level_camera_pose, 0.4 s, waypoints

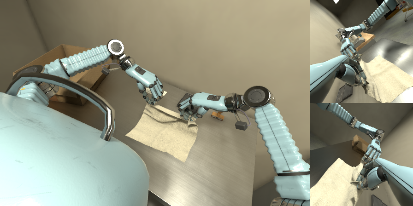R 178 434 396, -3 100 1, -83 -3 55, 1, tips 16 81 125, 24 98 127, 7 99 127, -11 95 122, -28 98 106. L 11 434 487, 5 100 1, -90 4 44, 0, tips 17 -83 124, 24 -99 127, 6 -99 126, -11 -96 122, -27 -100 106. Camera 1462, 6 68 73, 100 -9 0
R544609349497600501417497555001t500500500i500500500m500500500r500500500l500500500 L503608372505600501410504544000t500500500i500500500m500500500r500500500l500500500

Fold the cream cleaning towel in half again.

R553621363497600501420497560001t500502499i500497499m500498500 L511621386505600501408504540000t500499499i500502500
